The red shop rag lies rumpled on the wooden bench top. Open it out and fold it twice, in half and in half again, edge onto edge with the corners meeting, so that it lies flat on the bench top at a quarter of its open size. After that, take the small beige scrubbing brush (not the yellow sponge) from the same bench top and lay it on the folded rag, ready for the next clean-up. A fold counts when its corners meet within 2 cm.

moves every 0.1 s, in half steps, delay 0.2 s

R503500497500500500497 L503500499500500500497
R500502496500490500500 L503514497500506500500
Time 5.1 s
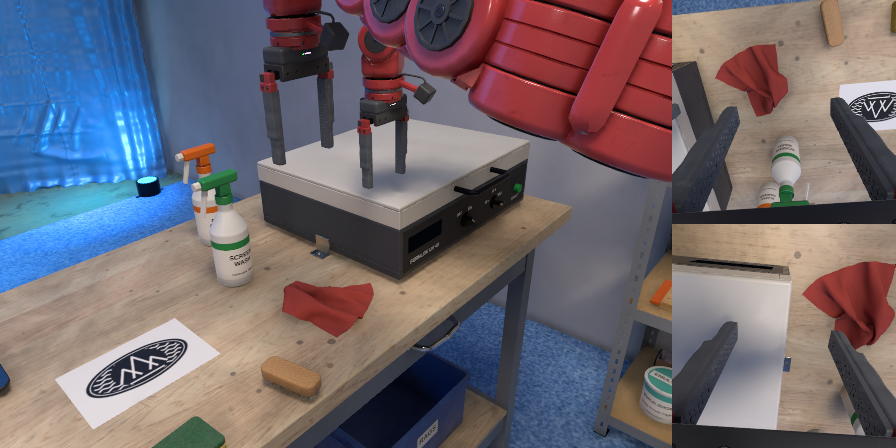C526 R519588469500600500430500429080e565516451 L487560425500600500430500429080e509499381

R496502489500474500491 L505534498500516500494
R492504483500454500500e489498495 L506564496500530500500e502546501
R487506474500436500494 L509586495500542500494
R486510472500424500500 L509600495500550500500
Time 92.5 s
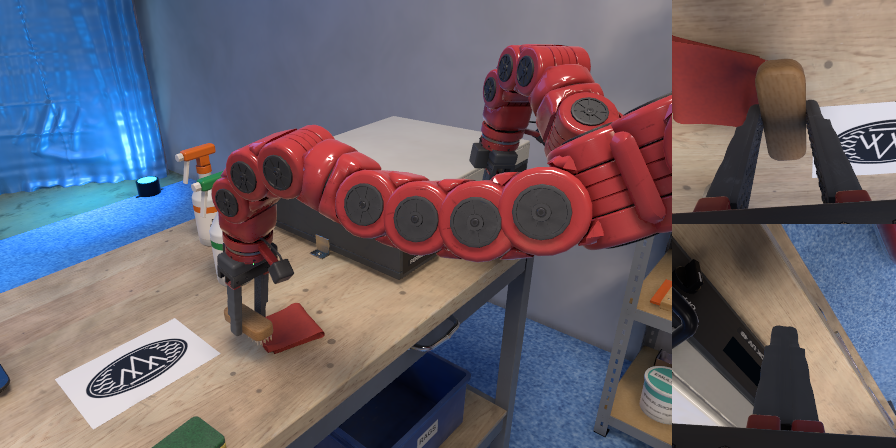C526 R563609468489599511509512401000e578554413 L463627421486598512436500423035e514559385

L514534528
L503532508
L497526503501500503500
L496518500
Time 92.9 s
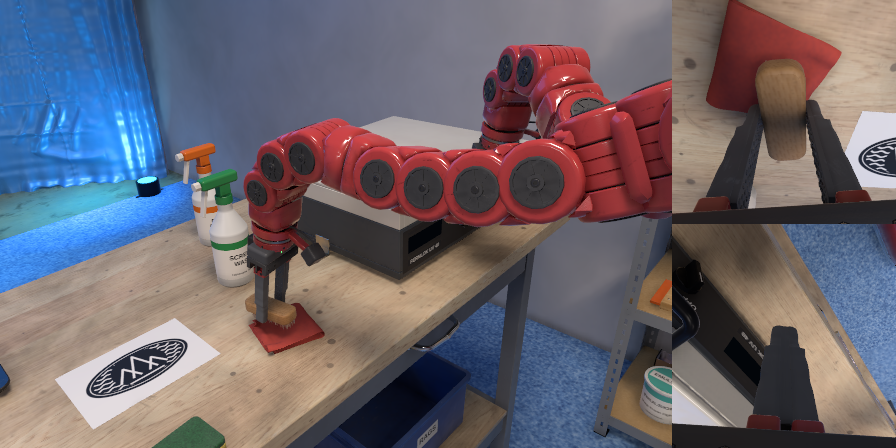C526 R563609468489599511509512401000e578554413 L467632430485598510445500417035e517558393

L499514502
L499506502
hold
hold
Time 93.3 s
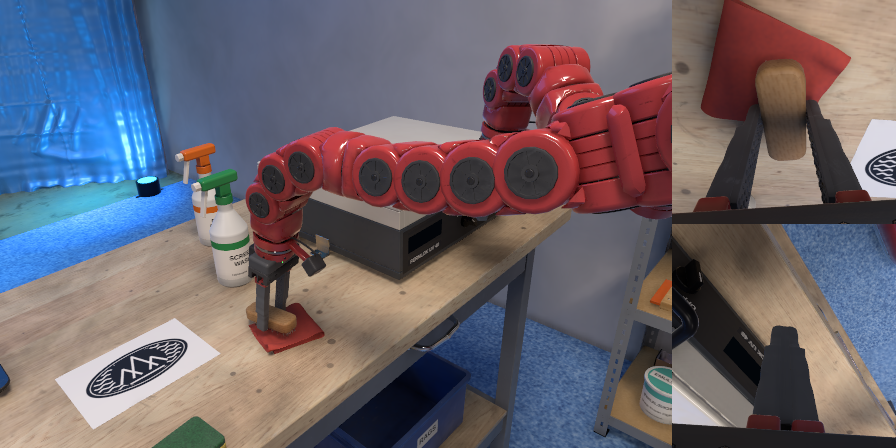C526 R563609468489599511509512401000e578554413 L466635431484598510445500417035e516558395

hold
L502486496
L499468488500504500500
L491456467500514500500
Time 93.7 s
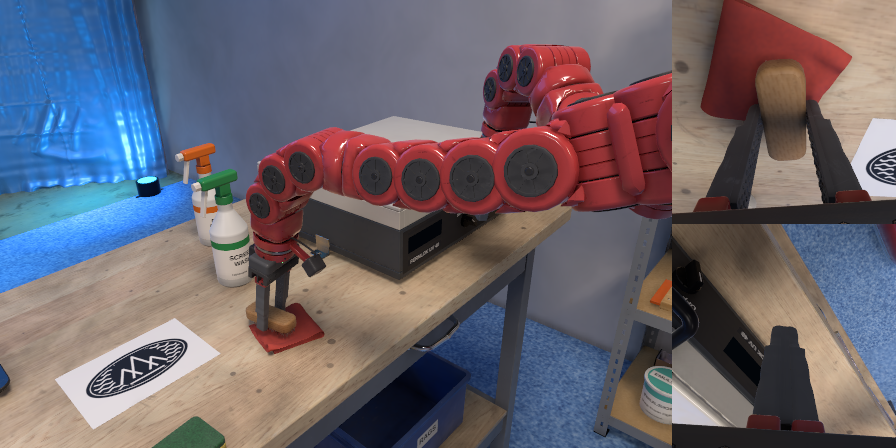C526 R563609468489599511509512401000e578554414 L466635431484598510445500417035e516558394

L483458442500526500500
L476476414501536498500
L472496402501540498500
L472518403501536498500
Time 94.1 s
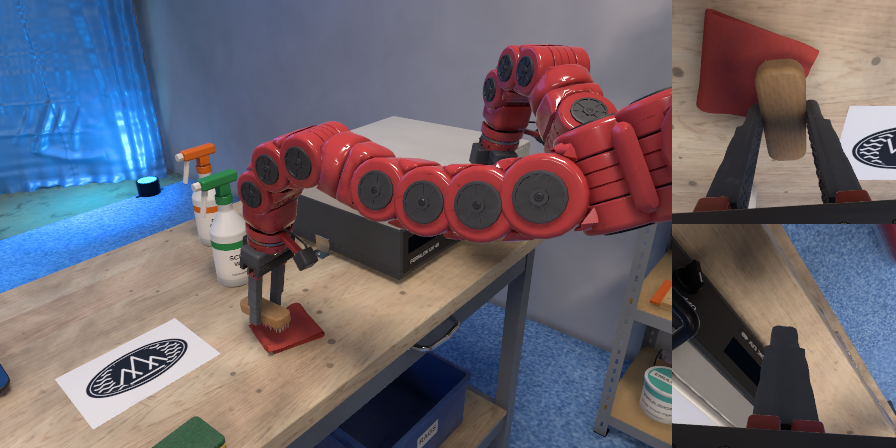C526 R563609468489599511509512401000e578554414 L464628422485598512434499425035e514561383

L477530421501528498500
L486538449500516500500
L495540473
L500532491
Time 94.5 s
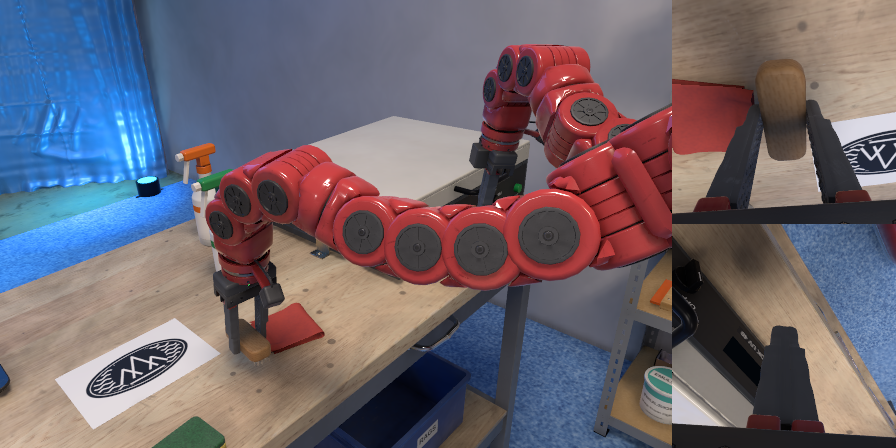C526 R563609468489599511509512401000e578554414 L460632407489598515421500438035e509566370

L502522495
hold
hold
hold
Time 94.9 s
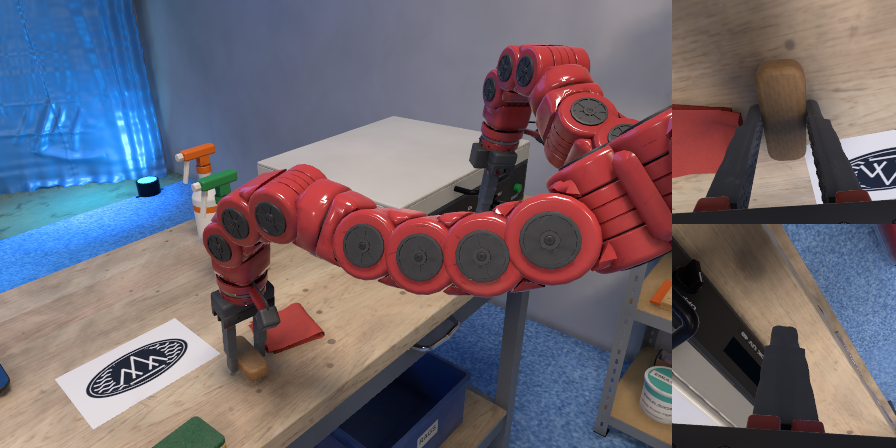C526 R563609468489599511509512401000e578554414 L460637406489598515421500439035e510568370

L501502498500500500515
L501496498
L501470498
L503444503502502501507
L507440527506510501500
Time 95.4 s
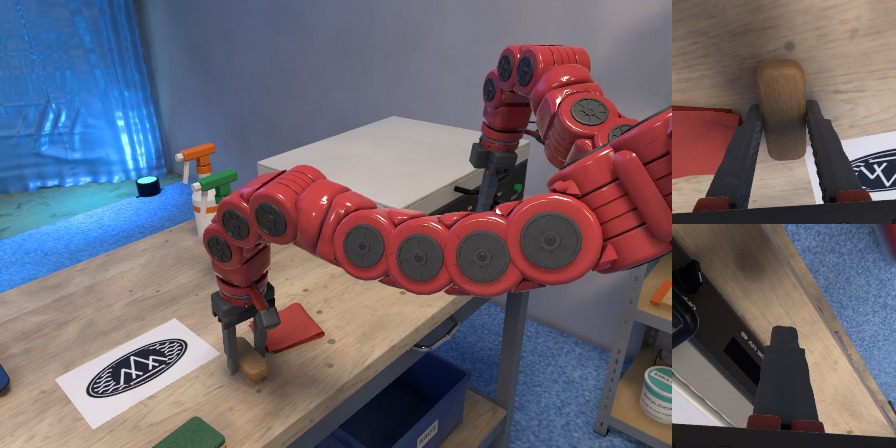C526 R563609468489599511509512401000e578554414 L460636406489598515421500439049e510567369

L515456558513518501497
L522480591521530503500
L527500609524536505500
L527514618524536505500
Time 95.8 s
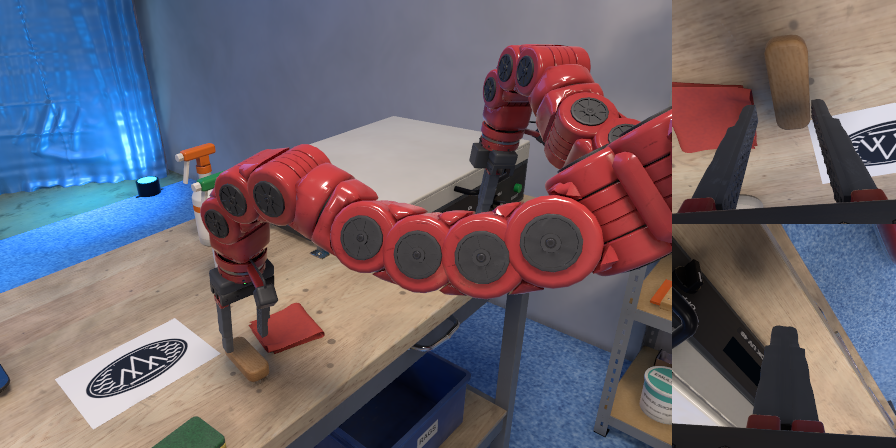C526 R563609468489599511509512401000e578554414 L461627412489597520417502445047e509564371

L524522610523530504500
L517530598
L511542573508508502497
L509542544501502503497
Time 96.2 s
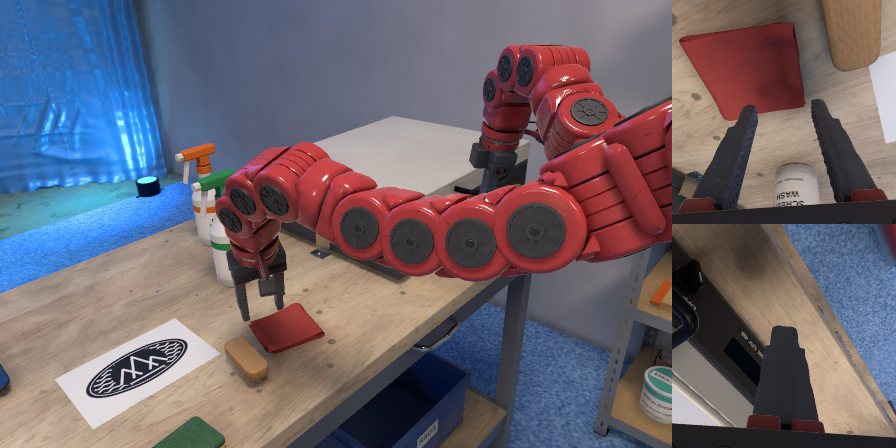C526 R563609468489599511509512401000e578554413 L464630433493593535407507464047e510564380

L505534518501500503497
L502518501
hold
L501500498
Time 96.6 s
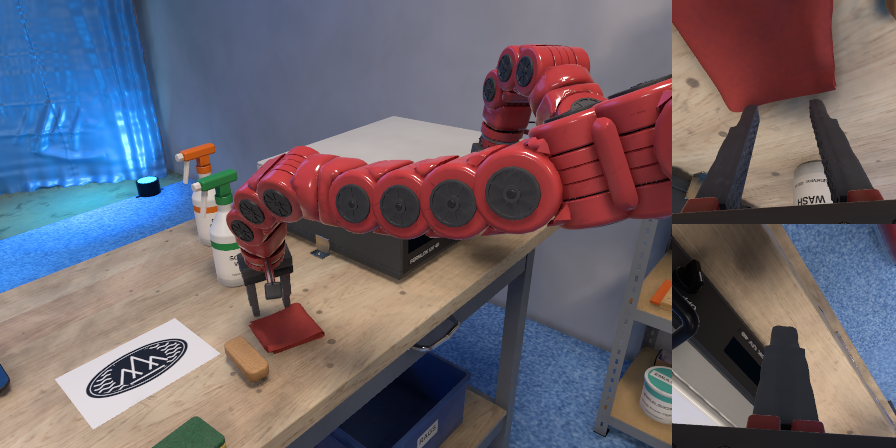C526 R563609468489599511509512401000e578554413 L465637441493593537406507466044e509562386

hold
hold
hold
hold
hold
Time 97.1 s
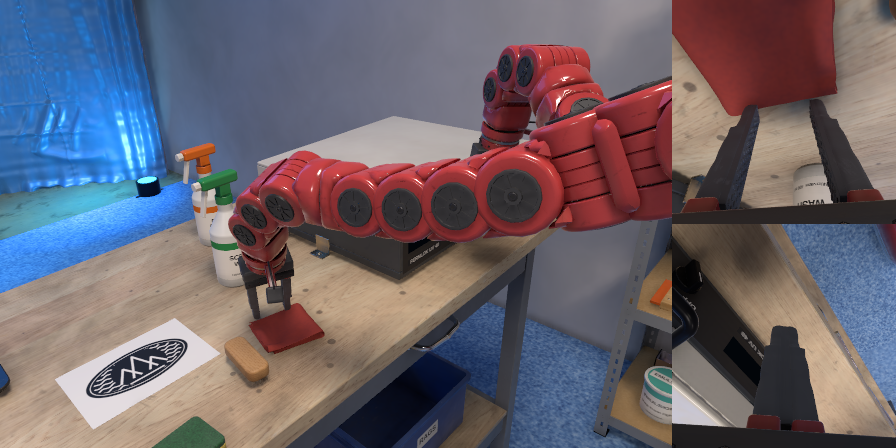C526 R563609468489599511509512401000e578554414 L465637441493592537406506466044e510562386

hold
hold
L500500500
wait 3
L503506499
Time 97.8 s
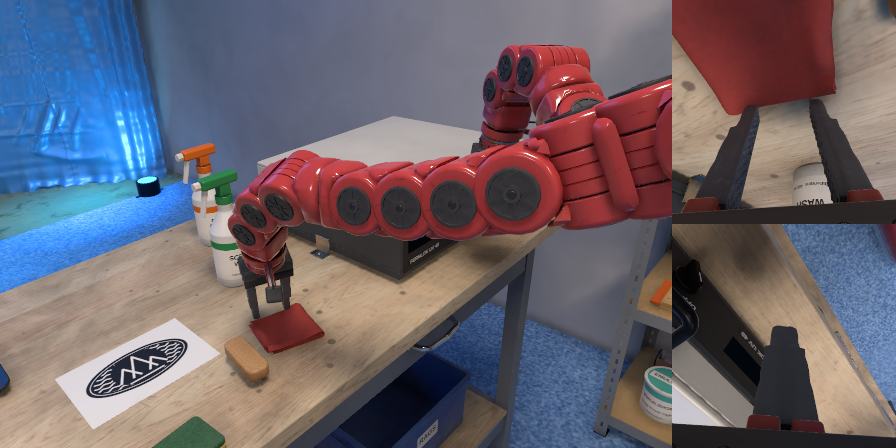C526 R563609468489599511509512401000e578554413 L465637441493592537406506466044e509562386

L502510496
L502512496
L503512497
hold
hold
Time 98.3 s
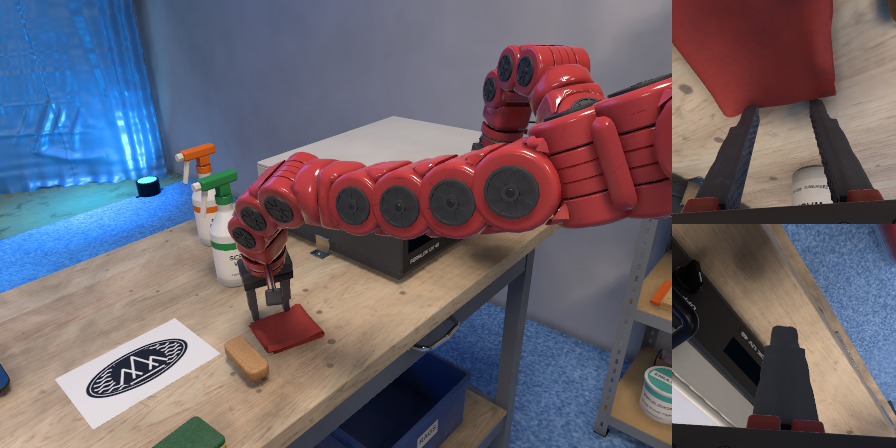C526 R563609468489599511509512401000e578554413 L465639441493592537406506466044e509562387

hold
L503508499
hold
L505508498
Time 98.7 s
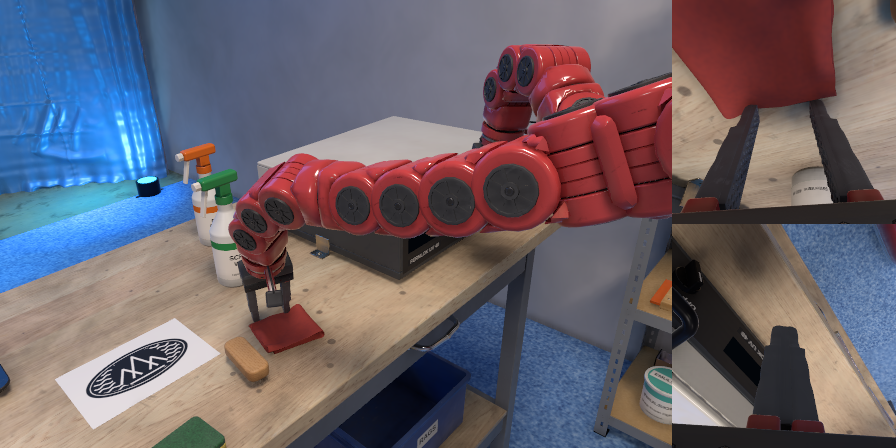C526 R563609468489599511509512401000e578554414 L465639441492592538406506466044e509561387

L507508499500498500505e505494509
L508508502500496500500e507496510
L510508502498496499508e505498509
L508508502498496499500e506498505
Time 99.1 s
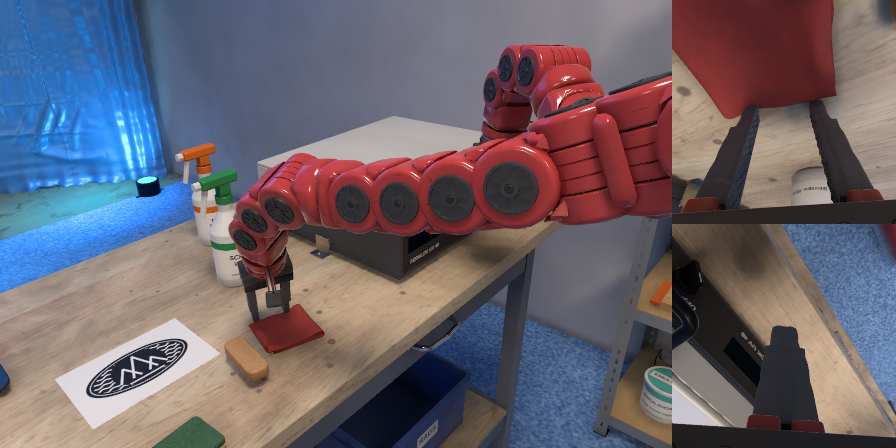C526 R563609468489599511509512401000e578554414 L465639441492592538406506465047e510561387

L509508500498496499504
L509508500500496500500
L509508500500496500503
hold
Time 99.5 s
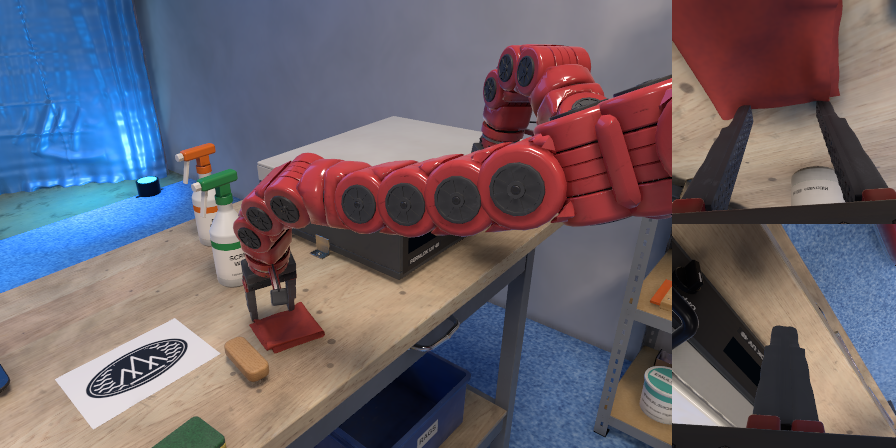C526 R563609468489599511509512401000e578554414 L466639442490592537407505463056e512563388

hold
hold
L505502498499500497500
L505494498
L501474498
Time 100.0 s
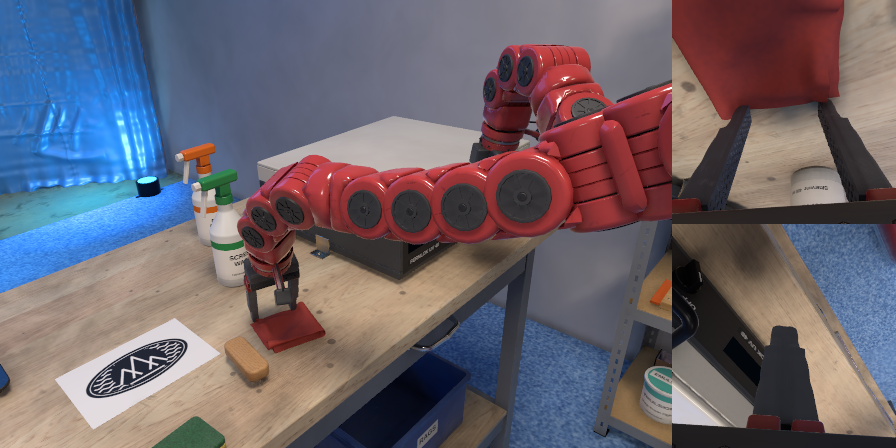C526 R563609468489599511509512401000e578554414 L466639442489592537408505461059e512564387

L498452490498496499497
L494442460493490497500
L494446427486484496500
L487460399483480494500
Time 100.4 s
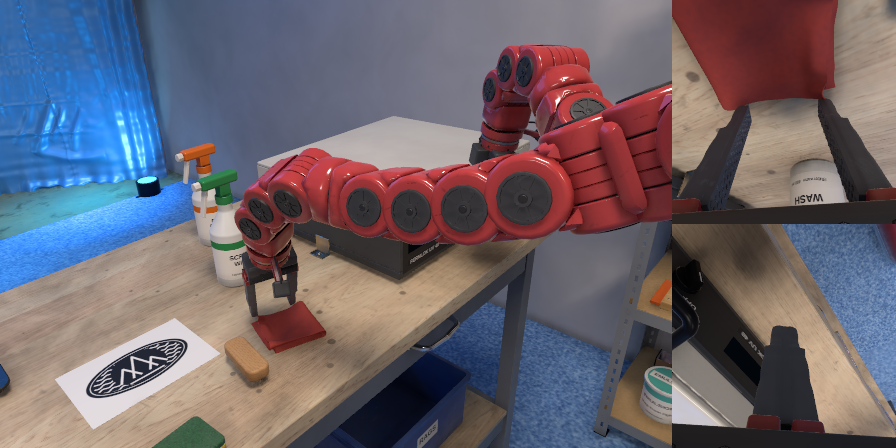C526 R563609468489599511509512401000e578554414 L466633441490593536408505460056e513563385

L487478389481478494500
L483496384482478492500
L481506388483480494500
L486512401485482493500
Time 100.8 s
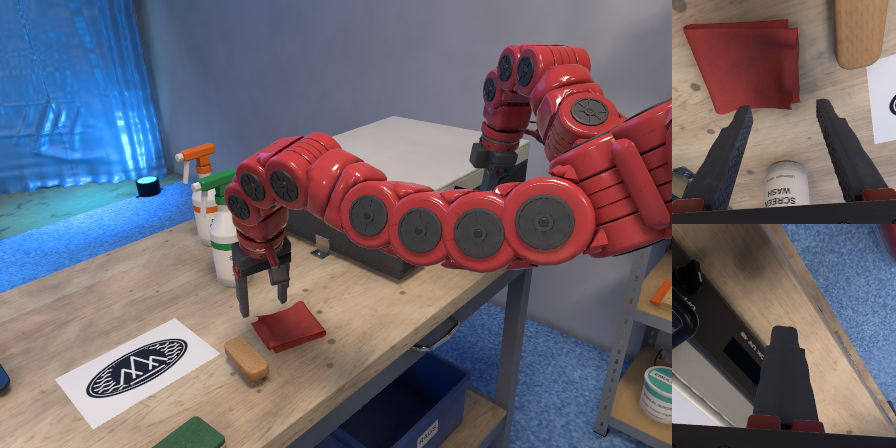C526 R563609468489599511509512401000e578554414 L464626423488596525414503449056e511563374

L488512420489486495500
L493506453493492497500
hold
L502500495
